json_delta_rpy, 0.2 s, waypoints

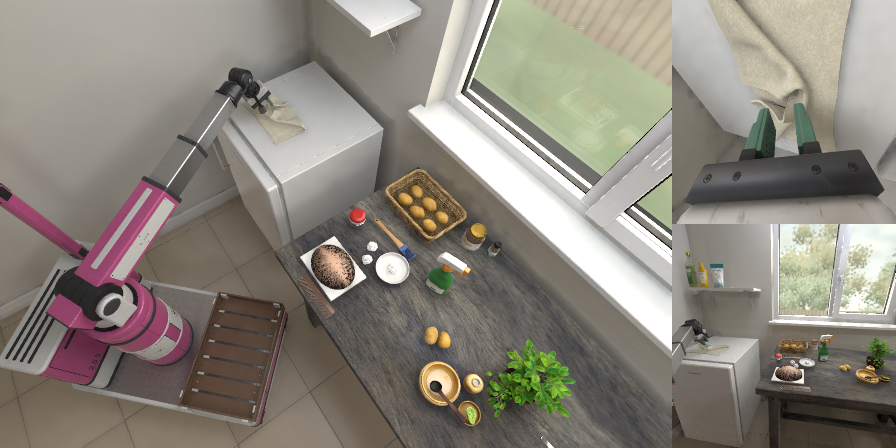R 266 890 86, 30 30 -90, -64 -64 -43, 26. Camera 771 -252 1200, -9 49 -87, 98 18 0

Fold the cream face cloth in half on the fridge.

{"arm": {"position": {"x": 7.0, "y": 2.2, "z": 9.0}, "rotation": {"roll": -2.0, "pitch": 1.8, "yaw": 0.0}}}
